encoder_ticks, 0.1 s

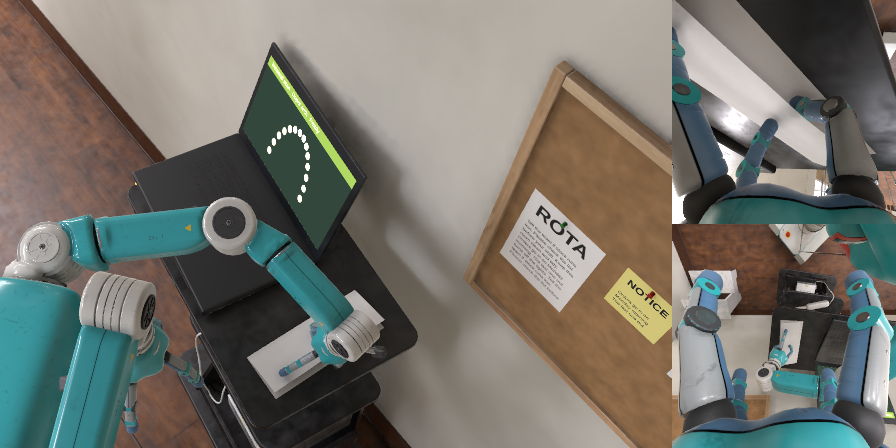R joints 136 28 -64 66 133 -115 -6, 290 16 1515, 0 0 -100, 0 100 0, 126, tips 0 -73 123, 72 0 123, 0 72 123, -72 0 123. L joints 91 39 -96 62 -76 96 -9, 528 267 1106, -25 27 -93, 63 -68 -37, 21, tips 0 16 123, 96 0 108, 0 -18 123, -97 0 108. Torso joints 604. Camera 524 -355 2533, 0 54 -84, 99 10 7
3600,2362,1315,2793,3557,736,1976,126,0,-73,123,72,0,123,0,72,123,-72,0,123,3089,2487,955,2750,1180,3144,1940,21,0,16,123,96,0,108,0,-18,123,-97,0,108,604

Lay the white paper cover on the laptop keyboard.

3601,2362,1315,2793,3556,736,1976,126,0,-73,123,72,0,123,0,72,123,-72,0,123,3090,2490,955,2752,1180,3145,1940,12,0,11,123,96,0,108,0,-13,123,-96,0,107,604
